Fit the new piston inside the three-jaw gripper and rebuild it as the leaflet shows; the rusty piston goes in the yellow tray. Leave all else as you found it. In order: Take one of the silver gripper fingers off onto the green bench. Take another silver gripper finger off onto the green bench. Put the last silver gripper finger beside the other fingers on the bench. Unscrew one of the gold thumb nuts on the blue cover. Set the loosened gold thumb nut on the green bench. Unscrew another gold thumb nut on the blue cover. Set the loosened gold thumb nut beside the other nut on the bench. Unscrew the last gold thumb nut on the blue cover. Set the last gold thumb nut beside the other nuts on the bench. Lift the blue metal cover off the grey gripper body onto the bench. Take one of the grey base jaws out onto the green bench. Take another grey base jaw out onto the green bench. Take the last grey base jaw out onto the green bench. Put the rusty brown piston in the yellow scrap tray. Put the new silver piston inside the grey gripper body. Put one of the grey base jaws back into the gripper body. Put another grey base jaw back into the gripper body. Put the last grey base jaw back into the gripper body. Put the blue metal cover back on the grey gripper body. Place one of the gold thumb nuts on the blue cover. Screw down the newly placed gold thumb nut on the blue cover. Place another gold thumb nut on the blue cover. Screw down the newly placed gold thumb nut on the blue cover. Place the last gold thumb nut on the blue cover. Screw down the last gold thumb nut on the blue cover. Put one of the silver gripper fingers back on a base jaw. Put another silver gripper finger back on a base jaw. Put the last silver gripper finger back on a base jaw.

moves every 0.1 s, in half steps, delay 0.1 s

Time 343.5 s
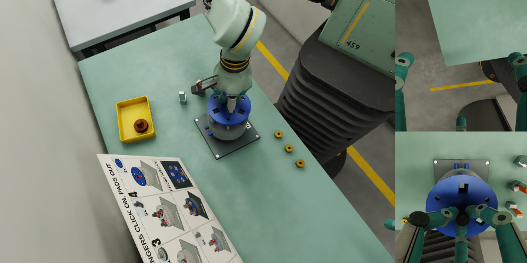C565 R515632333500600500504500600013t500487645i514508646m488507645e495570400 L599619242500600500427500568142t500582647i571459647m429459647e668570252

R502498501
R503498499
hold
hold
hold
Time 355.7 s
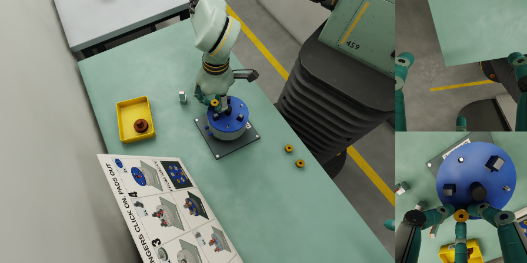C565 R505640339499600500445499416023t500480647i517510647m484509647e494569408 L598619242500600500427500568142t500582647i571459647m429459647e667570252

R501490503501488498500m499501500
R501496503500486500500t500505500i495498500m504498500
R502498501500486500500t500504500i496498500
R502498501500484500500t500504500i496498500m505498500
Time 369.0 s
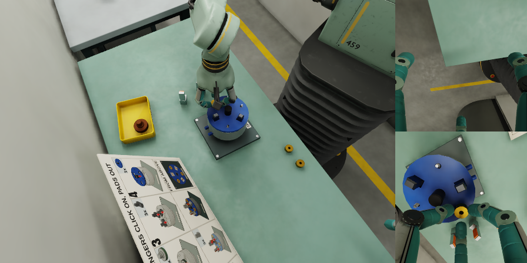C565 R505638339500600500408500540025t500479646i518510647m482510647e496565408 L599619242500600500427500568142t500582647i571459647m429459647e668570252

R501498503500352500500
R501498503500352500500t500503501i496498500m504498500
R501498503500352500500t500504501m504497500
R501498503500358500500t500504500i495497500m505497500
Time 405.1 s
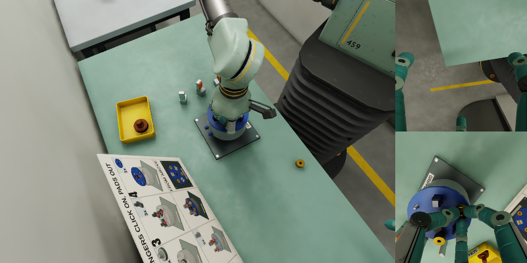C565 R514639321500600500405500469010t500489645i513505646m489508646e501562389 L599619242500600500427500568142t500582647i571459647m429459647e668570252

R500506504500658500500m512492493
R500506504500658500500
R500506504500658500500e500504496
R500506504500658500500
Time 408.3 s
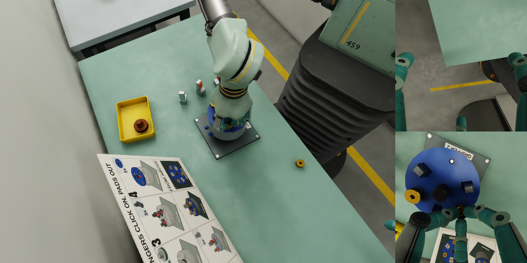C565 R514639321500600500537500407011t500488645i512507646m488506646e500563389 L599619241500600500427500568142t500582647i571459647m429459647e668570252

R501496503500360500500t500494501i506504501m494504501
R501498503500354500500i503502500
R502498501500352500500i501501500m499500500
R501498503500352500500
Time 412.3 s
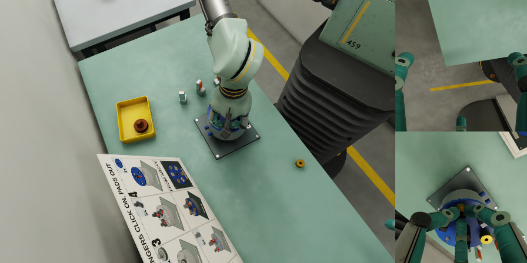C565 R514639322500600500433500574009t500489646i513506646m489507646e501562389 L599619242500600500427500568142t500582647i571459647m429459647e667570252

R499506502500658500500
R499506502500658500500e500504496
R499506502500658500500
R499506504500658500500
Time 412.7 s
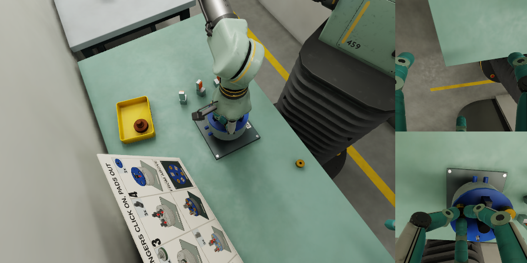C565 R514639321500600500509500600009t500489646i513506646m489507646e500563389 L599619242500600500427500568142t500582647i571459647m429459647e667570252

R499506504500658500500
R499506504500658500500
R499506504500658500500
R499506504500658500500e500506496
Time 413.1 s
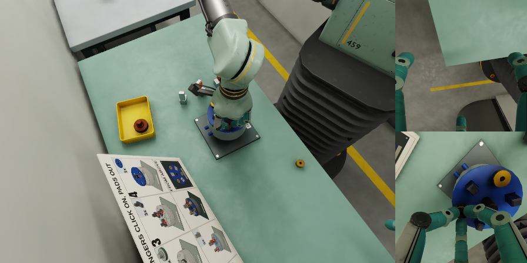C565 R514639321500600500580500560009t500489646i513506646m489507646e500563389 L599619241500600500427500568142t500582647i571459647m429459647e667570252

R499506504500658500500
R499506504500658500500
R500506506501658498500
R500506506501658498500
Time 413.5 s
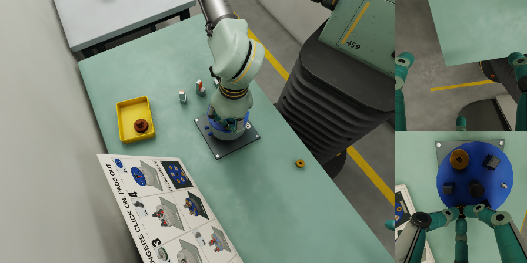C565 R514639321500600499598500481009t500489646i513506646m489507646e500563389 L599619241500600500427500568142t500582647i571459647m429459647e667570252

R500506506501658498500
R500506504501658498500e498506493
R500506504501650498500
R500506504501612498500
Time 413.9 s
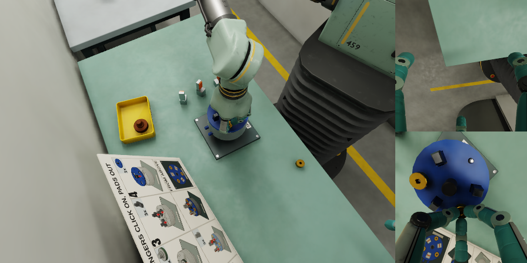C565 R514639321500600499543499410009t500489646i513506646m489507646e500564389 L599619241500600500427500568142t500582647i571459647m429459647e667570252

hold
hold
R502506505502512501500
hold
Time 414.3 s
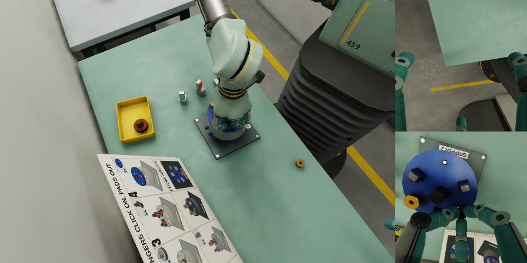C565 R514639321500600499517499402009t500489646i513506646m489507646e500564389 L599619242500600500427500568142t500582647i571459647m429459647e667570252

hold
hold
R502500505501488498500
R502496505501468498500t500504498i492497496m508495496
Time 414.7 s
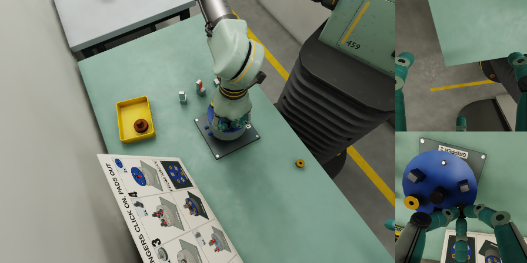C565 R514639321499600500517500402009t500489646i513506646m489507646e500564389 L599619241500600500427500568142t500582647i571459647m429459647e668570252

R502494505501430498500t500497500i499501499m500500499
R500494504500396500500t500492501i505504500m494503500
R500496504500370500500t500490501i506504501m494504500
R501496503500358500500t500493501i506503501m494504501
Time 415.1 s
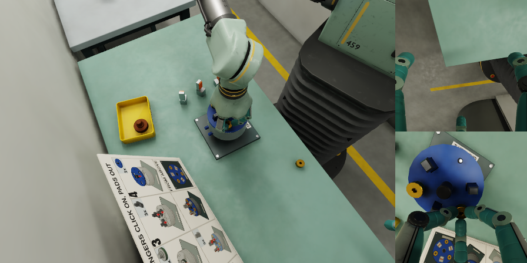C565 R514639322500600500559500420019t500482646i515509646m485508646e500564389 L599619241500600500427500568142t500582647i571459647m429459647e668570252

R501498503500354500500i503501501m497502501
R501498503500354500500m499501500
R501498503500352500500
R501498503500352500500e504494495
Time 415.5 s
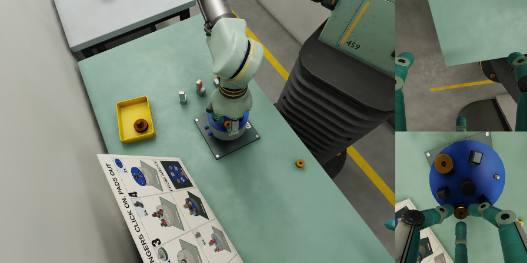C565 R514639322500600500597500475025t500479647i518510647m482510647e500564389 L599619241500600500427500568142t500582647i571459647m429459647e668570252

R501498503499352502500
R501498503499352502500
R501498503500352500500
R499498502500352500500
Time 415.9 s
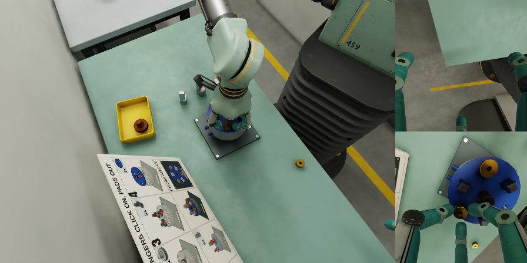C565 R514639322500600500580500561025t500479647i518510647m482510646e500563389 L599619242500600500427500568142t500582647i571459647m429459647e668570252

R499496502500352500500
R501498503500352500500
R501498503500352500500
R501498503500352500500
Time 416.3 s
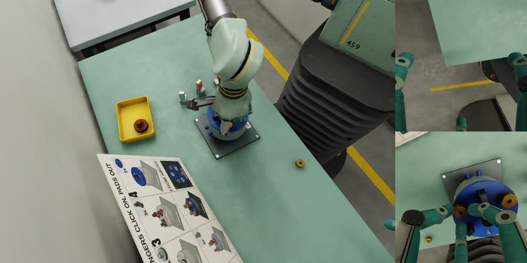C565 R514639321500600500522500598025t500479647i518510647m482510646e500563389 L599619241500600500427500568142t500582647i571459647m429459647e668570252

R501498503500352500500
R501498503500352500500
R501498503500352500500e503496497
R501498503500352500500
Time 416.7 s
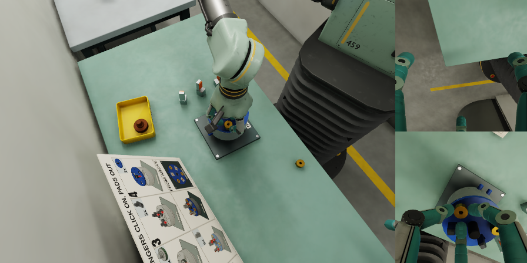C565 R514639321500600500438500578025t500479647i518510647m482510646e500563389 L599619241500600500427500568142t500582647i571459647m429459647e668570252

R501496503500352500500
R501496503500352500500
R499496502500352500500
R499498502500352500500
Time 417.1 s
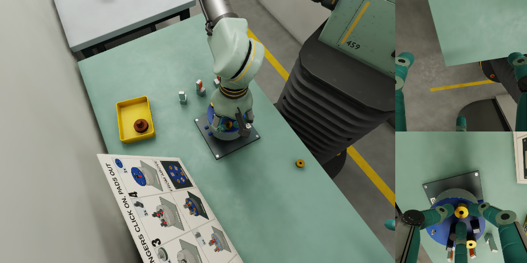C565 R514639322500600500402500520025t500479647i518510647m482510646e501562389 L599619241500600500427500568142t500582647i571459647m429459647e668570252

R499498502500352500500
R501498503500352500500t500504500i496498500m503498500
R501498503500352500500t500505500i495498500m504498500
R501498503500358500500t500505500i495497500m504498500
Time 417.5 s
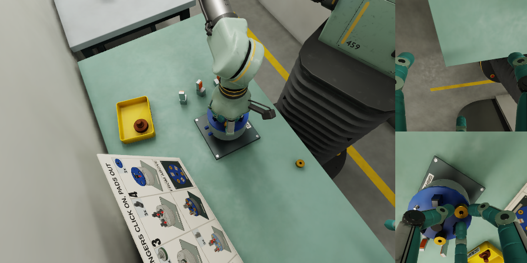C565 R514639321500600500417500444022t500481647i517509647m483510646e501562389 L599619241500600500427500568142t500582647i571459647m429459647e668570252

R501504503500382500500t500505500i495497500m504498500
R501508503500420500500t500501500i499499500m501500500
R501508503500494500500t500504498i494497497m505497498e501502492
R500506504500566500500t500507496i490494494m509494495e501502492
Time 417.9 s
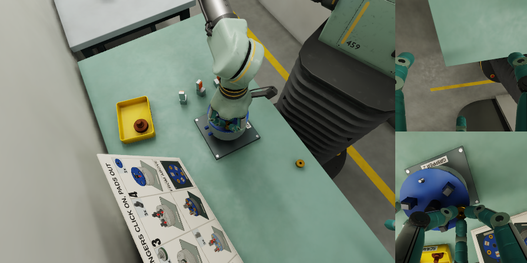C565 R514639321500600499464499407013t500486647i511508647m487508646e500563389 L599619241500600500427500568142t500582647i571459647m429459647e668570252

R500504504501618498500t500510495i488492493m513492493
R500504506501644498500t500508497
R500504506501654498500
R500504504501658498500
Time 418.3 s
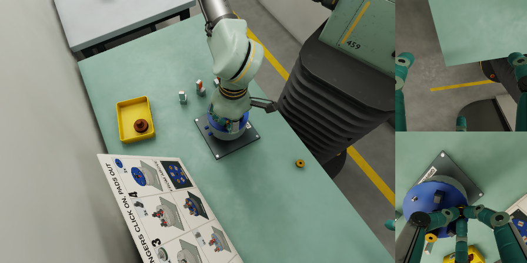C565 R514639321500600499419500441010t500489645i512506646m489508646e501562389 L599619241500600500427500568142t500582647i571459647m429459647e668570252

R500506504501658498500e500504494
R500506504500658500500
R502506505500658500500
R502506505500658500500
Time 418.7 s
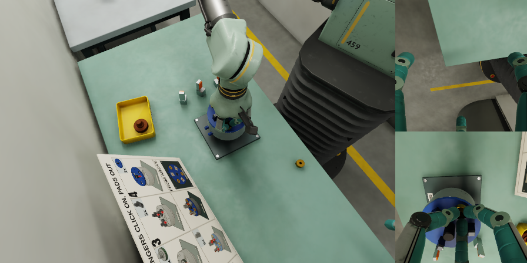C565 R514639321500600499405500530009t500489645i512506646m489508646e501562389 L599619242500600500427500568142t500582647i571459647m429459647e668570252

R500506504501658498500
R501506503501658498500
R501506503501658498500
R501506503500658500500
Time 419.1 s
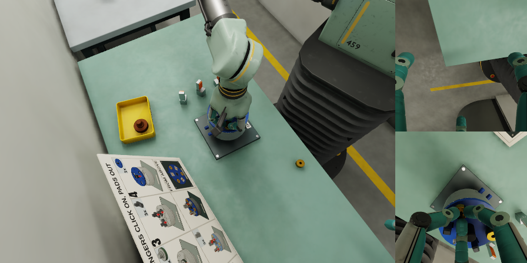C565 R514639321500600499449501586009t500489645i512506646m489508646e500563389 L599619242500600500427500568142t500582647i571459647m429459647e667570252

R501506503500658500500
R501506503500656500500e500504494
R501506503501656498500
R501506503501658498500
